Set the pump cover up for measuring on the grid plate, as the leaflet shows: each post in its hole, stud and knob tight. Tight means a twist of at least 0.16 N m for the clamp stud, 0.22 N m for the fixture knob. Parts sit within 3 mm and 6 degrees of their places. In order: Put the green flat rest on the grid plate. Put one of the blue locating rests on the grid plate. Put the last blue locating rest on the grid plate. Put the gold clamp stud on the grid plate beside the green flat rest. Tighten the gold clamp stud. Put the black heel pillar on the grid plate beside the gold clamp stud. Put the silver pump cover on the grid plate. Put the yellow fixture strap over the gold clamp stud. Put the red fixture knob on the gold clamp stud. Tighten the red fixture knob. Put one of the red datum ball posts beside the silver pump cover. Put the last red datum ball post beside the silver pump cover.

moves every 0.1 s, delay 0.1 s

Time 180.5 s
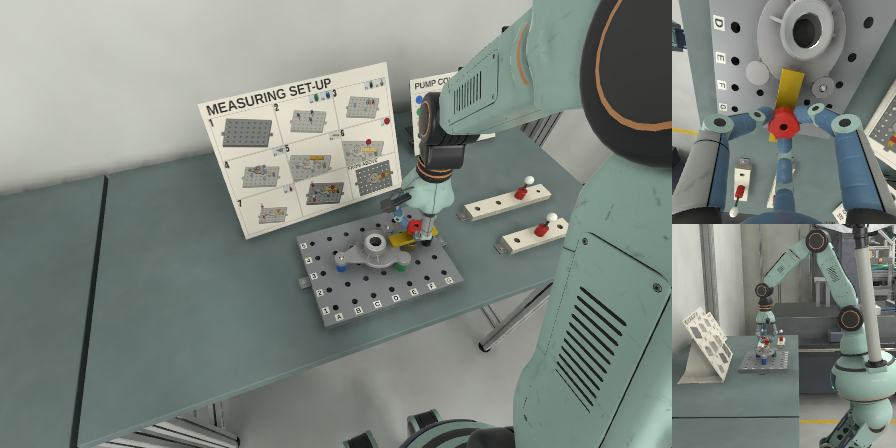C552 R540632350500600499507501600027t500479646i519510646m482512646e544514284 E482552

R500500500500552500500t500524487i470485481m529479479
R500499500500540500500t500519491i476490487m522482485
R500499500500528500500
R500500500500523500500t500522489i472488483m525480482
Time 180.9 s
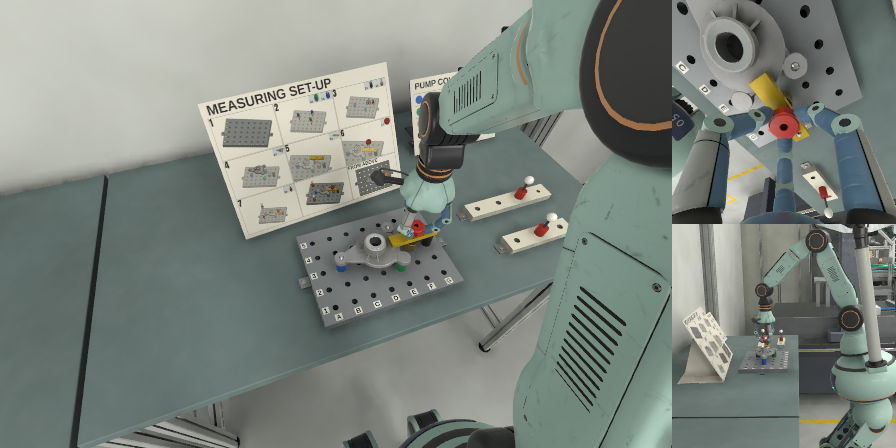C552 R540632350500600499572501569027t500479646i519510646m482512646e544514284 E482552

R500500500500521500500t500525487i469486481m528479479
R500500500500515500500t500527485i467485477m531477475
R500500500500510500500
R500499500500508500500m530477476
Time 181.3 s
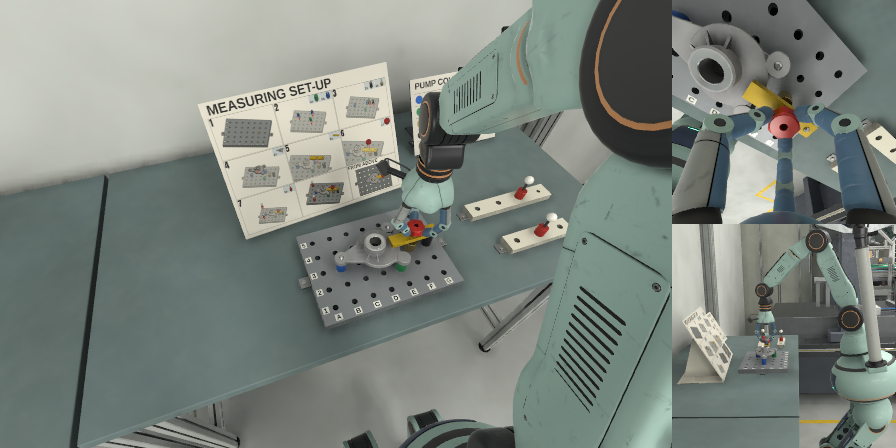C552 R540632350500600499589500545027t500479646i519510646m482512646e544514284 E482552

R500499500500508500500
R500500500500508500500
R500500500500507500500
R500499500500507500500
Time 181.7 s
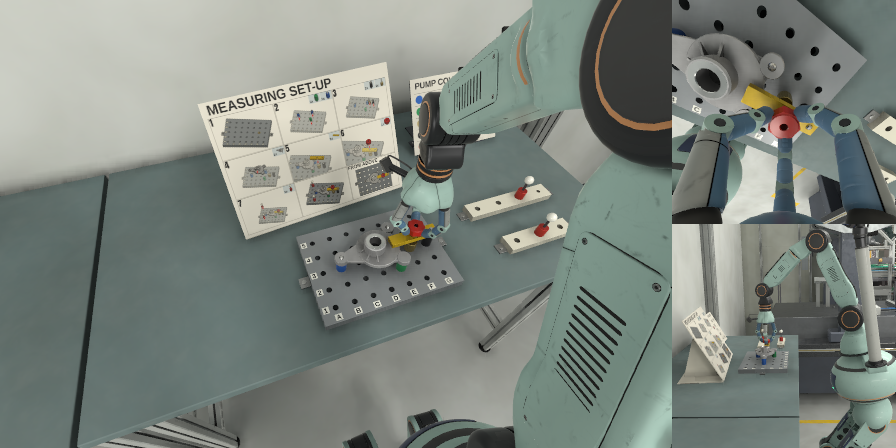C552 R540632350500600499594500535027t500479646i519510646m482512646e544514284 E482552

R500499500500508500500
R500500500501508500500
R500500500501508500500i466486478m530476476
R500499500500508500500
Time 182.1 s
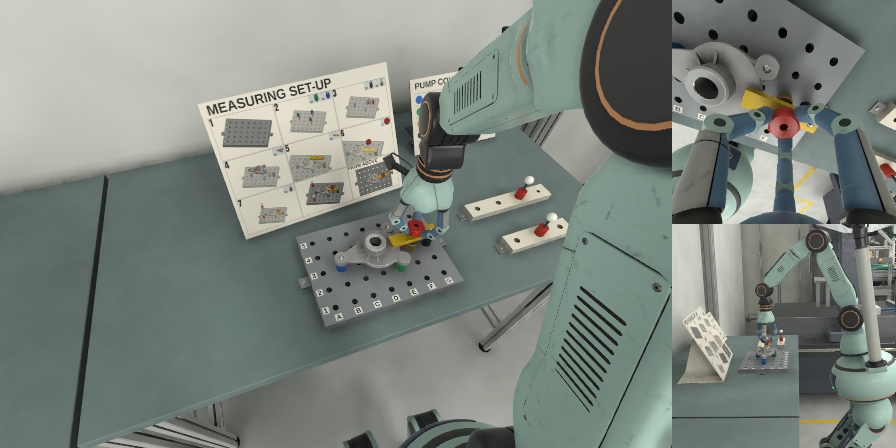C552 R540632350500600499597500525027t500479646i519510646m482512646e544514284 E482552

R500499500500508500500
R500500500500508500500
R500500500500508500500
R500499500500508500500
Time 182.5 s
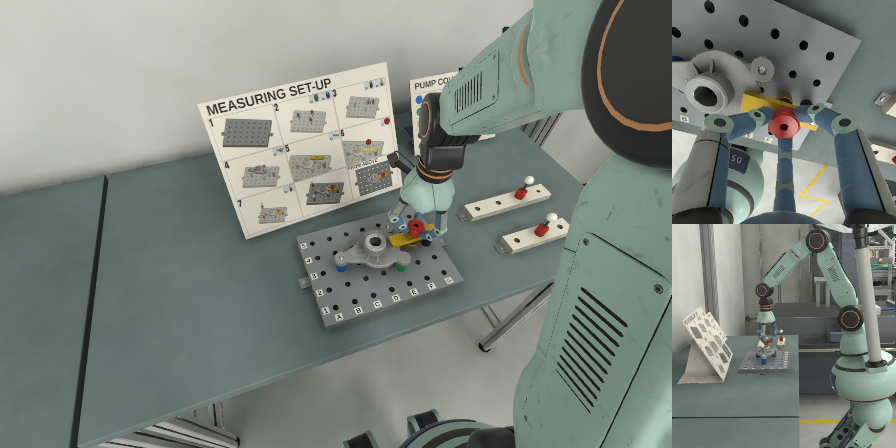C552 R540632350500600500599500514027t500479646i519510646m482512646e544514284 E482552

R500499500500508500500i466487477m529475475
R500500500500507500500
R500500500500499500500
hold
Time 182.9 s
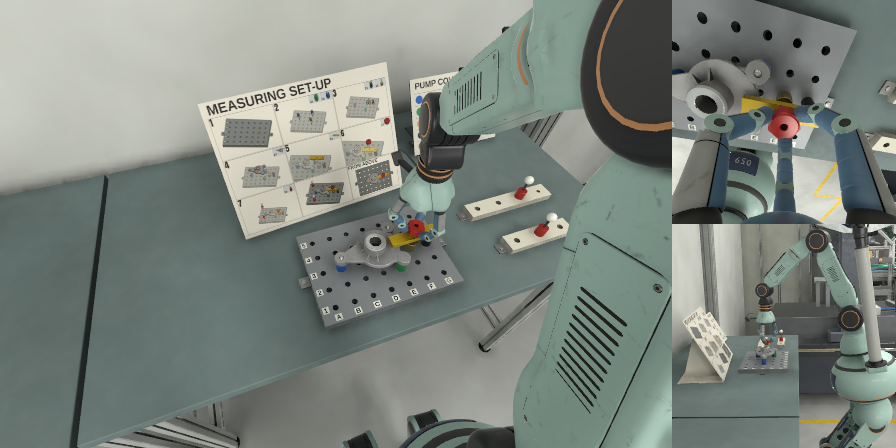C552 R540632350500600499600500503027t500479646i519510646m482512646e544514284 E482552

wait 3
Rt500522489i473487484m526482482
Rt500509497i488496496m510491495
Rt500499500i501500500m499500500
Rt500497500i502502500m497501500
Rt500495500i504502500m496502500
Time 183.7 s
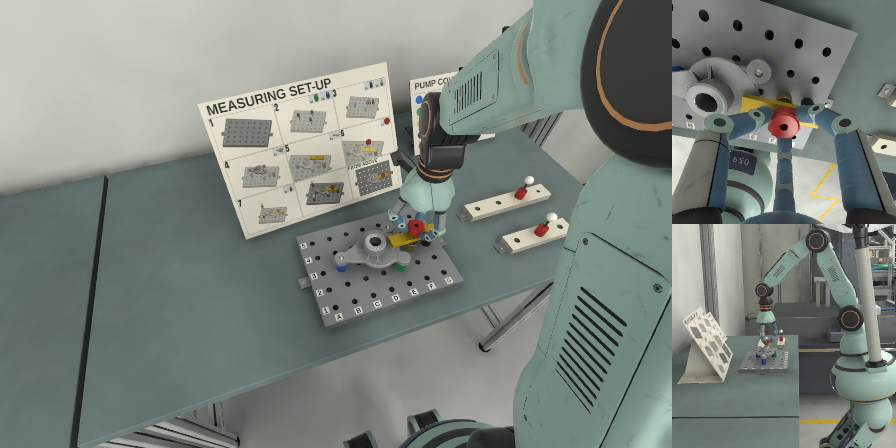C552 R540632350500600499600500507029t500478647i520511646m481512647e544514284 E482552

Rt500492500i506505500m493503500
Ri506504500
Rt500496500i504503500
hold
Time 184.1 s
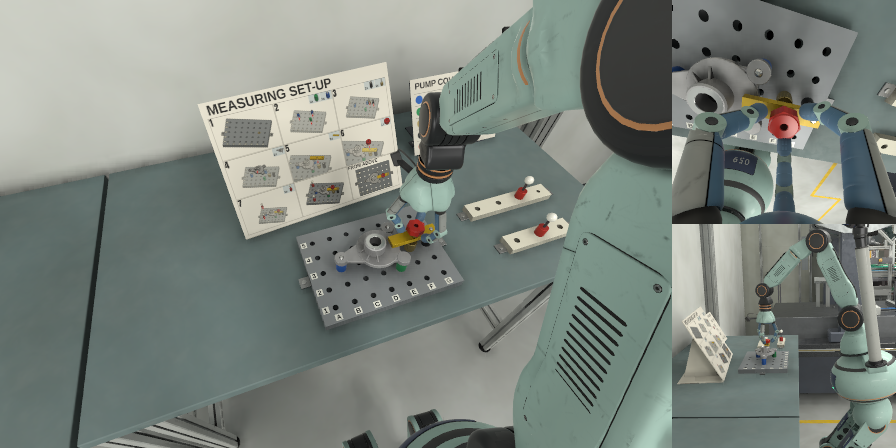C552 R540632350500600499600500506045t500469647i526515646m474515647e544514284 E482552

hold
R500499500
hold
R500498500
R500492500
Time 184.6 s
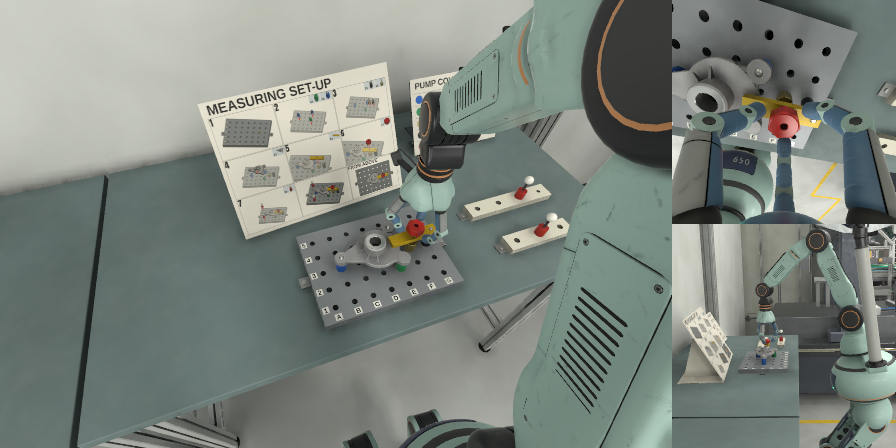C552 R540632350500600499600500506046t500469647i527516646m473516647e544514284 E482552

R501484500500499500500
R510480501502494500500
R521479502506487500500
R532483503511480498500
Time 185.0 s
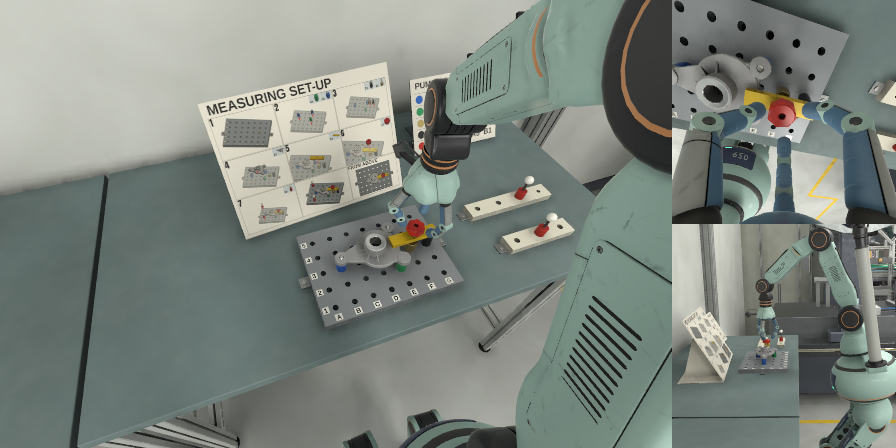C552 R541626350500600501599500510046t500469647i527516646m473516647e544512280 E482552

R540488503516476495500
R542492503519474492500
R541496503519473488500
R541498503515472484500
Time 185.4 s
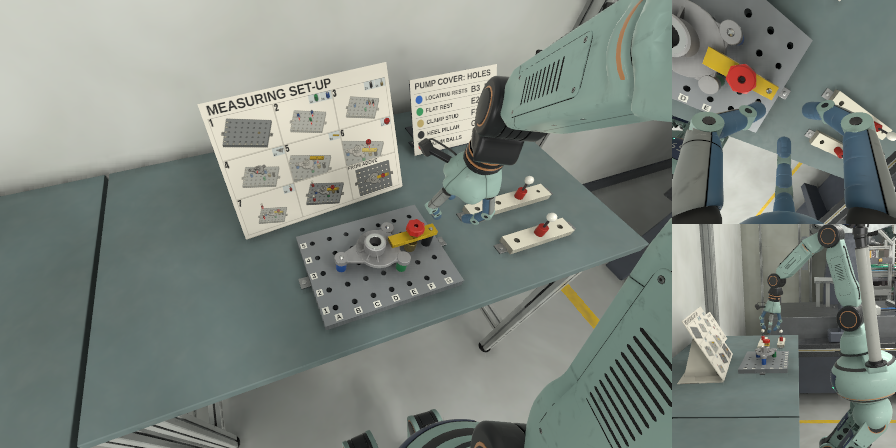C552 R557620353501597523590489542046t500469647i527516646m473516647e546509268 E482552

R541499504511472482500
R542499505505471481500
R543501505498471482500
R543502506491471484500
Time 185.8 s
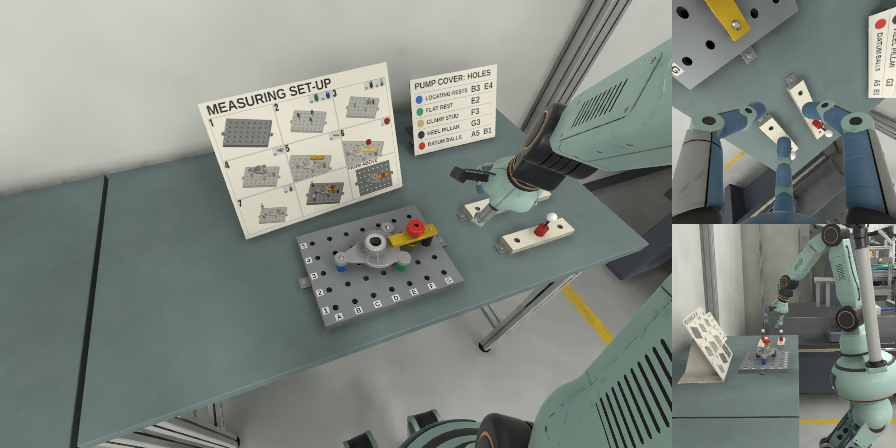C552 R575619355509590542558461572046t500469647i527516646m473516647e547508265 E482552

R543503507485471487500
R542505507481471492500
R542506507479472496500
R543509508479473500500
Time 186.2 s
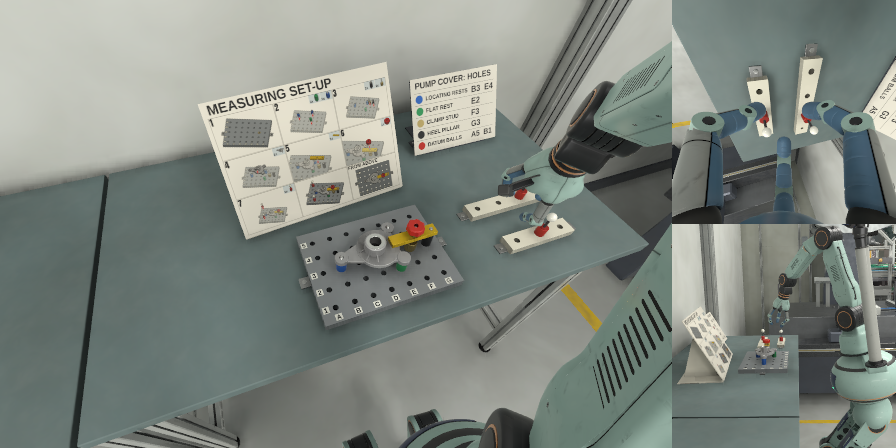C552 R594621358510596528513471595046t500469647i527516646m473516647e554511277 E482552

R542513508481474503500
R535522506487478503500
R526530504492483502500
R513532502497491501500
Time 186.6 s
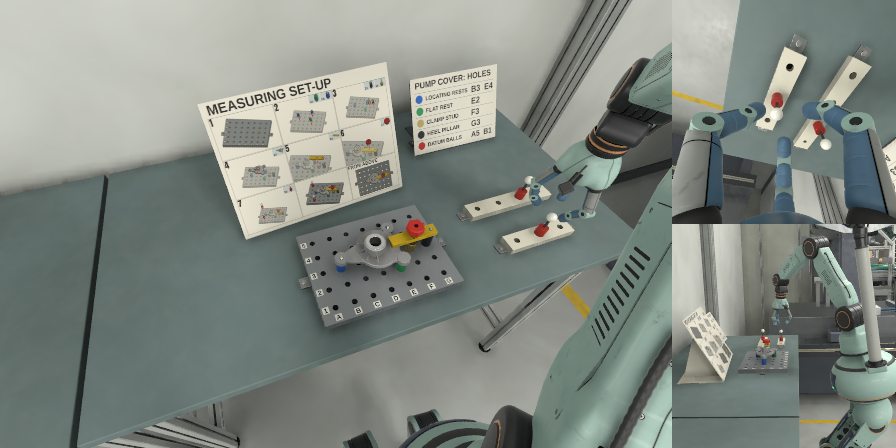C552 R611627360501600503475497597046t500469647i527516646m473516647e568522295 E482552

R504533500
R500529499
R499524500500500499500
R500518501
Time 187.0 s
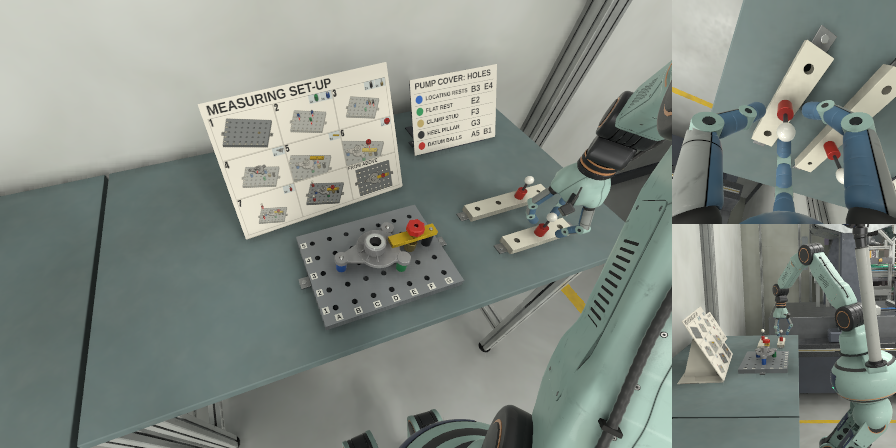C552 R615641360499600500467500595046t500469647i527516646m473516647e574529302 E482552

R500513500
R500507500
hold
hold
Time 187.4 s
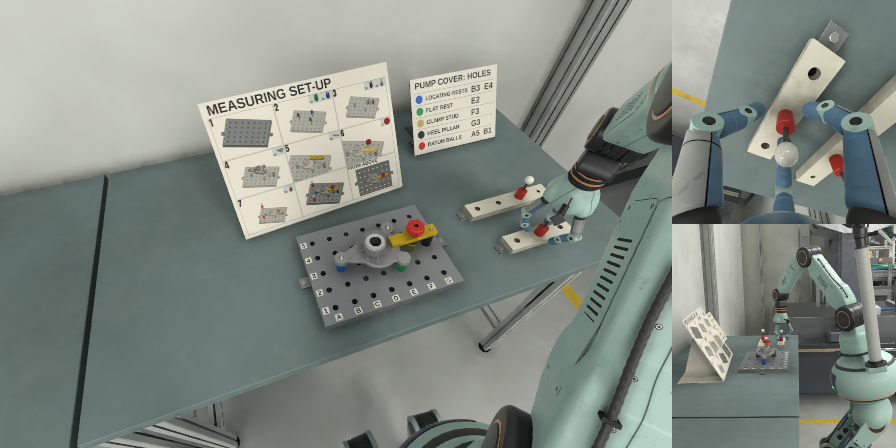C552 R615647360500600500467500594046t500469647i527516646m473516647e575531304 E482552

hold
Rt500505500i496498500m505497500
hold
Rt500505500i496498500
Rt500505500i496498500m505497500
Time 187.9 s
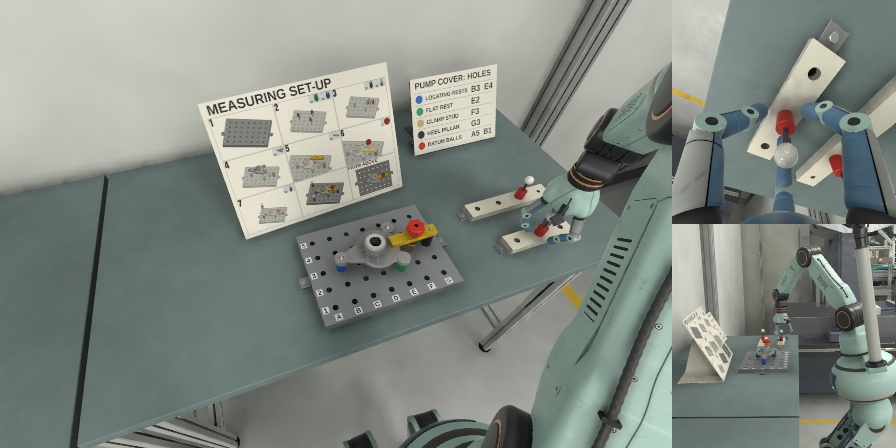C552 R615647360500600500467500594040t500472647i525514646m476514647e575531304 E482552

Rt500505500i496498500m505497500
Rt500505500i496498500
Rt500505500i496497500m505497500
Rt500505500i496497500m505497500
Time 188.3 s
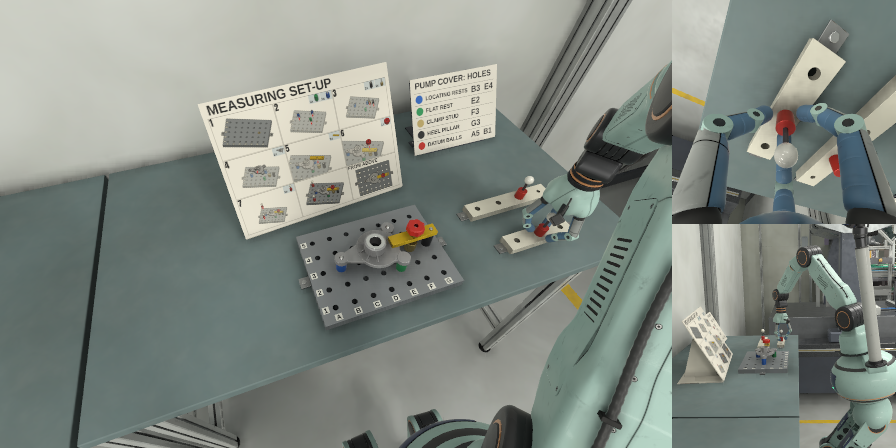C552 R615647360500600500467500594029t500478647i520512646m481511647e575531304 E482552

Rt500505500i496497500m505497500
Rt500505500i496498500m503498500
Rt500505500i496498500m500500499
Rt500502499i497498499m505497498
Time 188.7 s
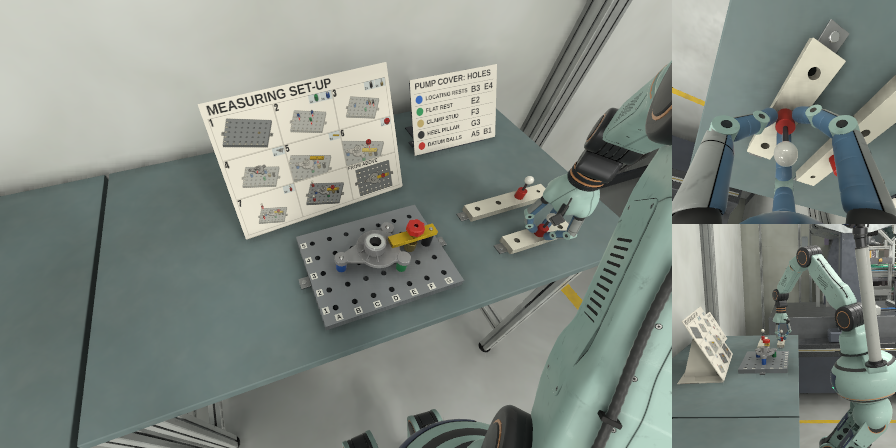C552 R615647361500600500467500594020t500484647i517509647m485509648e575531304 E482552

Rt500506496i491495495m512493494
Rt500508495i488493493m515491492
R500496500m513493493
R499488499i489494494
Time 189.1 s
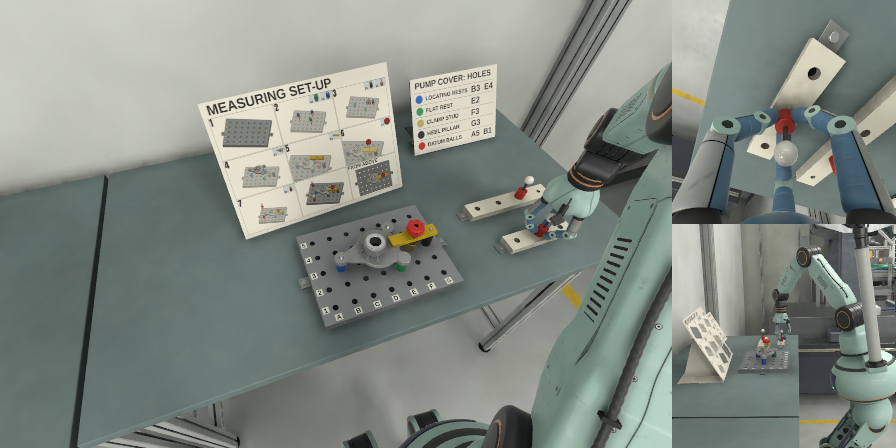C552 R615647360500600500467500594017t500484646i515509646m486508647e575531304 E482552

R498478499501499500500
R495469499501497500500
R486464499503495498500t500510496i488493494m514493493
R473462498506493496500t500508496i489494494m513494494
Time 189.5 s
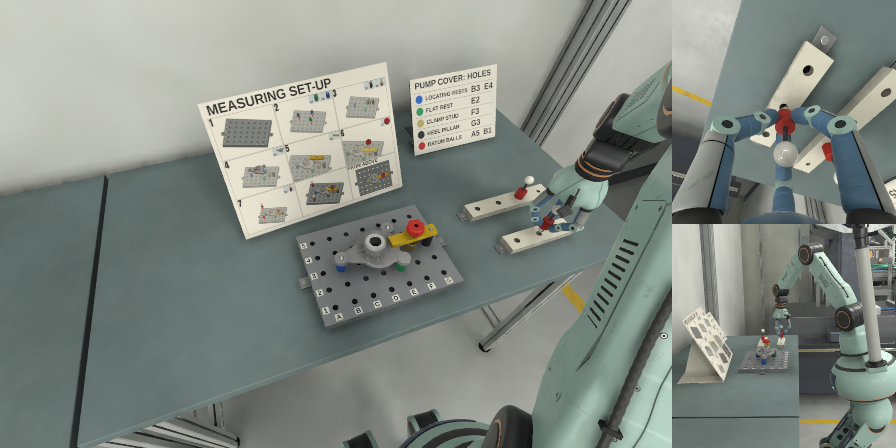C552 R614638360500600501465499594017t500485646i515509646m486508647e573527300 E482552

R461463497509491495500
R453468496512490494500
R448475496515489494500t500509496i488493494m513493493
R445480495516488495500t500510495i487492493m515492492
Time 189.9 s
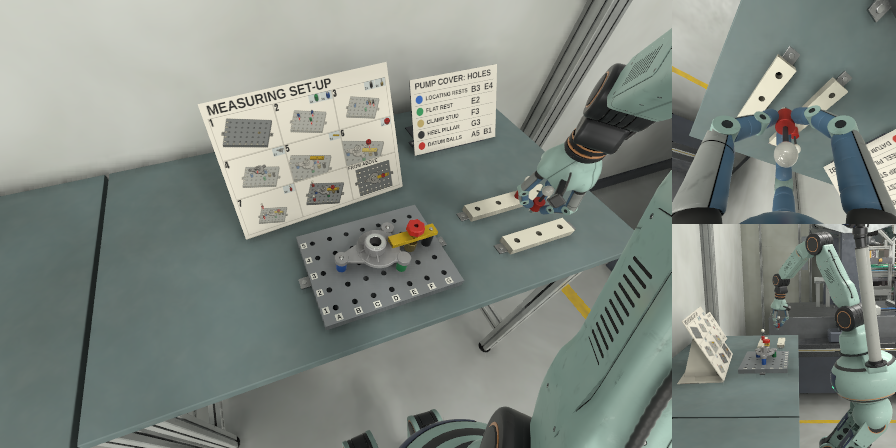C552 R598622359507599515453490588017t500485646i515509646m486508647e559515285 E482552

R444484495516488496500t500511495i485492492m516491491
R443488495515487497500t500512494i484491491m517491490
R443491496513486498500
R442493496510486499500
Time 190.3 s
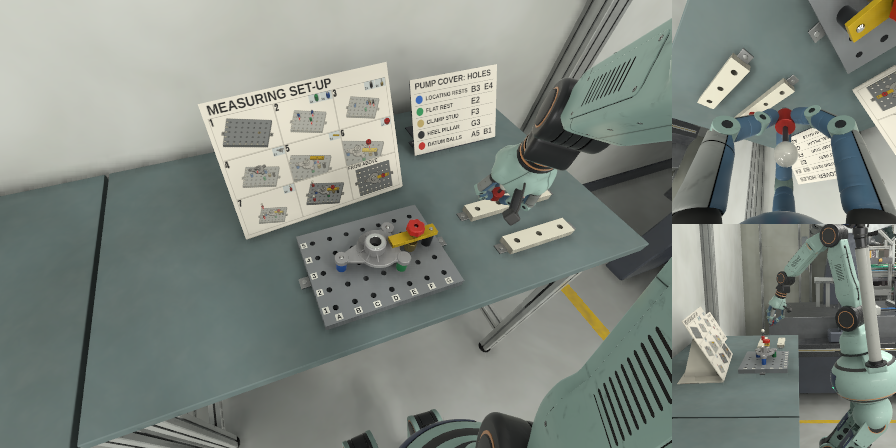C552 R574615358509591540437474573016t500485646i515508646m486508647e547508265 E482552

R441496497506486500500
R441498498501486501500
R441500498497485502500
R441503499493485502500
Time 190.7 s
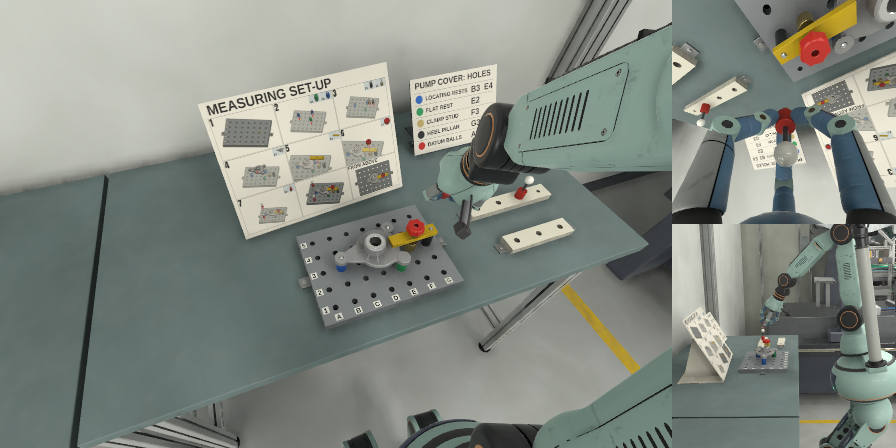C552 R548613356501587550423469555016t500485646i516508646m486508646e545507256 E482552

R440505499489486500500
R440507499485486499500
R441511499483486498500
R442515500482487496500
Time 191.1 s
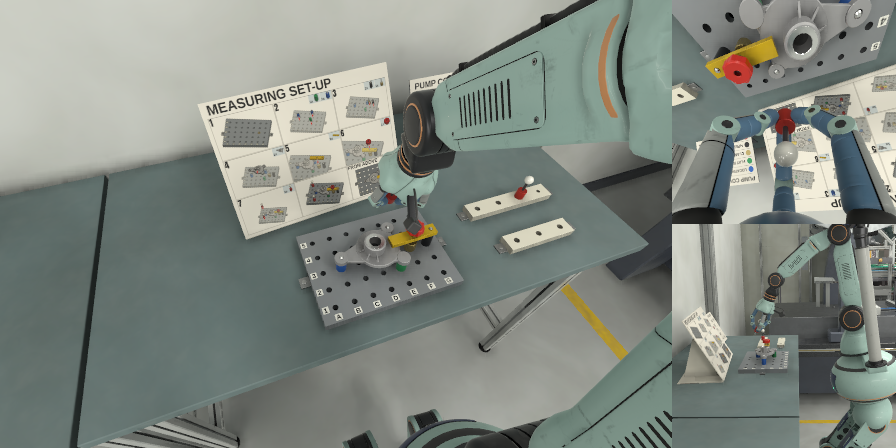C552 R522615355492593536412477542016t500485646i516508646m486508646e545508263 E482552

R445518500483488495500
R449522500485490496500
R456525499488491496500
R465528499491492496500
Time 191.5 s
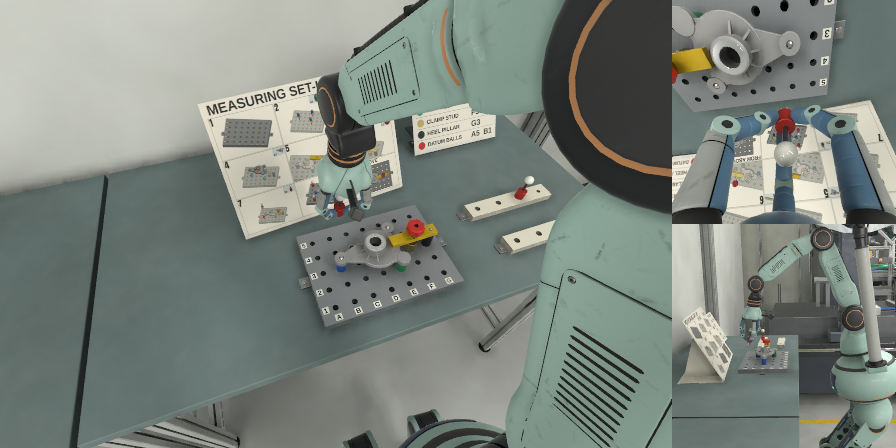C552 R498622353496599511405493530016t500485646i516508646m486508646e535514281 E482552

R474529499494494498500t500510496i486493493m514492493
R484528500496495499500t500509496i488494494m512493494
R492525500t500508496m511494494
R497521500500498500500
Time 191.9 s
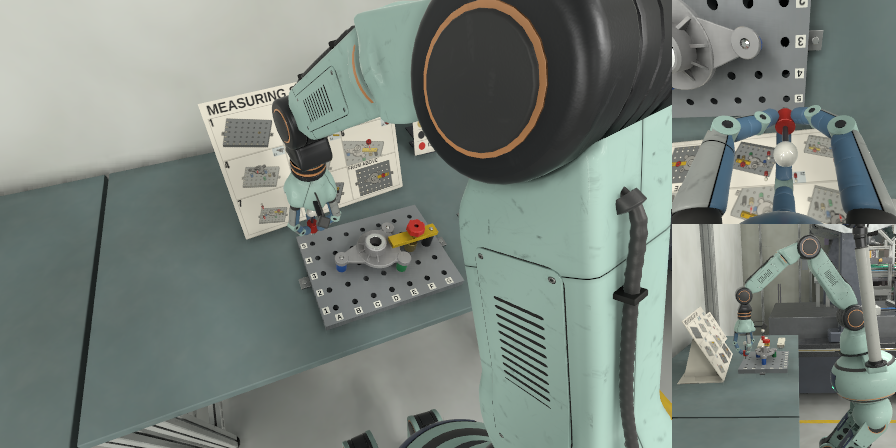C552 R487634353500600500402500520017t500485646i515509646m486508647e525522292 E482552

R499514500m512494494
R500506500
hold
hold
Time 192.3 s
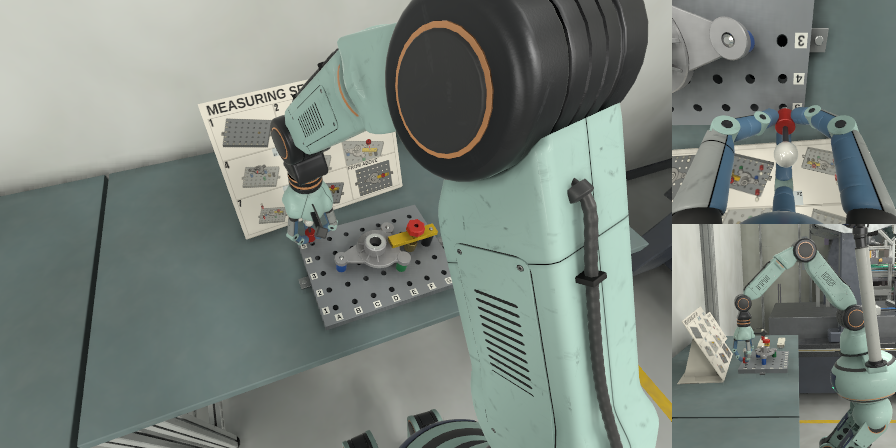C552 R486641353500600500402500519017t500485646i515509646m486508647e523525295 E482552

hold
R501501501
R502504501
R501505501
R501505501
